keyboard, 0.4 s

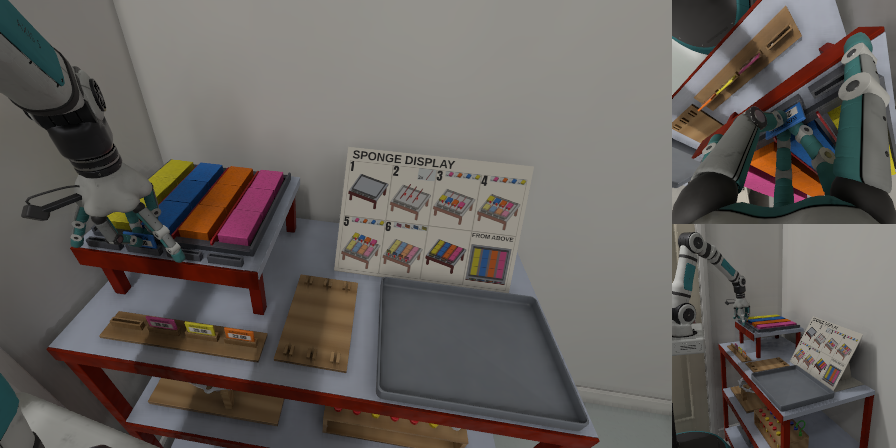R -335 400 444, 1 100 9, 14 -9 99, 1, tips 0 -8 146, 95 -31 143, 6 7 148, -6 7 147, -90 -29 145. Base. Camera 596, 3 62 78, 100 -5 0

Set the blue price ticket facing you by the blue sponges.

> f5 s2 x1 middle 1 1 1
